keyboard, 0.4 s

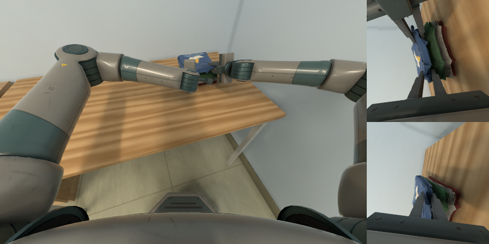R 159 355 681, -30 39 87, 13 92 -37, 24. L 33 355 638, 5 36 93, -1 93 -36, 24. Base. Head 0 52. Camera 442, 0 79 62, 100 0 0

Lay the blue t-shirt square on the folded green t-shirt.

R> d3 r2 s12 L> d2 r3 s12
